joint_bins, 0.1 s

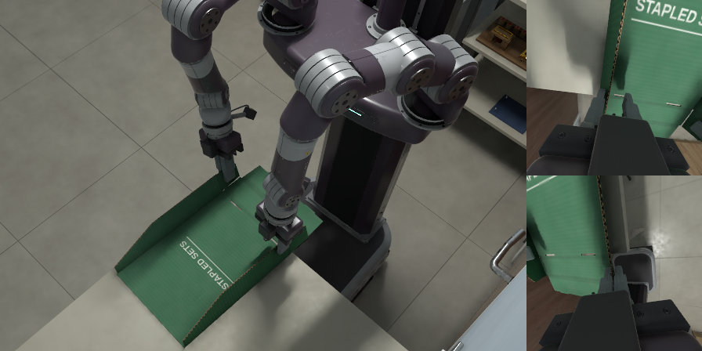R joints 2 47 36 113 -41 -31 38, 331 -123 892, 15 34 -93, -2 -94 -34, 7. L joints -17 55 11 108 -1 6 13, 398 84 911, 0 0 -100, -9 -100 0, 34. Torso joints 854. Base. Camera 964 441 2192, -44 -32 -84, -65 76 5

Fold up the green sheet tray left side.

128 128 128 128 128 128 128 10 131 127 128 129 128 128 125 91 128 128 128 128
